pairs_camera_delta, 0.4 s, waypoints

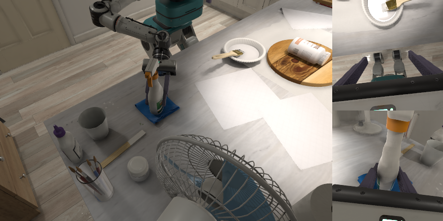R -39 -32 819, -10 97 -21, -99 -8 12, 52. L 246 -530 995, 4 64 77, -79 49 -37, 128. Camera 658, -4 -64 -77

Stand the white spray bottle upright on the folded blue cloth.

R: position x=+0 y=-1 z=-1 rotation rx=-0.1 ry=+0.0 rz=+0.0 grip=+44 | L: position x=+0 y=-1 z=+0
